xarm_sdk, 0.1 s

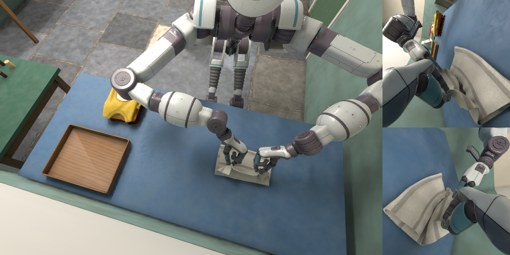R 715 8 107, 60 -9 -80, 7 100 -6, 0, tips 23 47 152, 26 68 154, 9 56 78. L 736 145 103, 64 -20 -74, 26 97 -3, 0, tips 22 -47 152, 25 -69 153, 9 -55 79. Base. Camera 952 -145 1053, -39 -6 -92, -11 99 -2
right.set_servo_cartesian([715.1, 8.4, 106.6, -175.6, 37.0, 178.4])
right.set_gripper_position(0)
right.move_thumb(23.0, 46.6, 152.4)
right.move_index(26.1, 68.3, 154.1)
right.move_middle(9.1, 56.1, 78.2)
left.set_servo_cartesian([735.8, 145.1, 103.1, -177.4, 41.8, 166.8])
left.set_gripper_position(0)
left.move_thumb(21.8, -46.8, 151.5)
left.move_index(24.6, -69.0, 153.3)
left.move_middle(8.9, -55.5, 78.5)
base.move(0.0, 0.0, 0.0)

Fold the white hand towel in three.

right.set_servo_cartesian([692.9, 12.9, 99.0, -174.9, 42.2, 178.9])
right.move_thumb(24.0, 67.7, 144.2)
right.move_index(28.7, 47.3, 144.9)
right.move_middle(9.1, 56.2, 78.1)
left.set_servo_cartesian([712.4, 150.0, 95.2, -178.1, 45.9, 166.4])
left.move_thumb(23.9, -65.7, 144.4)
left.move_index(27.7, -50.4, 145.6)
left.move_middle(8.8, -55.2, 78.8)
base.move(0.1, 0.0, 0.0)
